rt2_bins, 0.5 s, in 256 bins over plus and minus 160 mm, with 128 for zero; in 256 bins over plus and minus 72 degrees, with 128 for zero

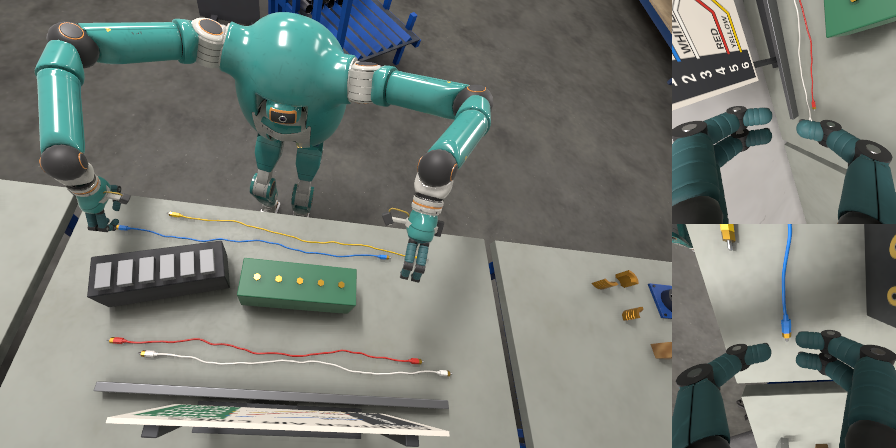R 581 -340 74, 0 0 -100, 99 12 0, 23, tips 0 -21 130, 12 19 131, -12 19 131. L 644 402 284, 69 7 -72, -71 18 -67, 23, tips 0 21 129, 12 -19 130, -12 -19 130. Base. Camera 899 176 924, -46 7 -88, -17 97 17

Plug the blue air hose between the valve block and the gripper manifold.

0 128 128 127 128 128 128 208 128 128 128 128 128 128 128 128 128 77 135 83 119 164 141 209 128 128 128 128 128 128 128 128 128 128 128 128
